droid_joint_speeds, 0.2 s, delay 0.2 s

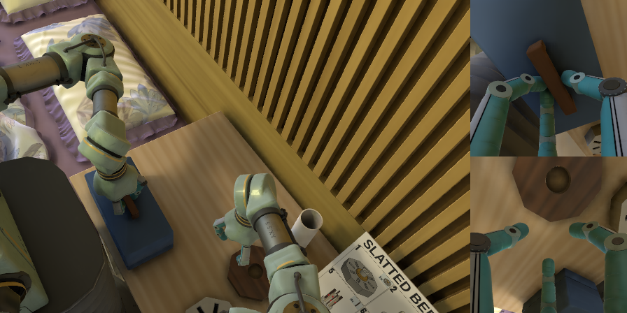R joints 91 34 -109 102 -118 85 42, 489 -162 858, 0 0 -100, -100 -3 0, 57, tips 0 -36 146, 31 19 146, -32 18 146. L joints 73 22 -89 137 -151 125 70, 307 66 879, 5 2 -100, 100 0 5, 15, tips 0 26 146, 9 -5 143, -6 -6 143. Torso joints 363. Camera 182 -389 1741, 41 40 -82, 81 -57 13

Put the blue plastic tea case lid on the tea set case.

[0.00, 0.00, 0.00, 0.00, 0.00, 0.00, 0.00, 0.60, 0.000, 0.000, 0.000, 0.000, 0.000, 0.000, 0.000, 0.000, 0.000, 0.00, 0.00, 0.00, 0.00, 0.00, 0.00, 0.00, 0.59, 0.000, -0.010, 0.006, 0.023, -0.015, 0.007, -0.010, -0.001, 0.005, 0.000]
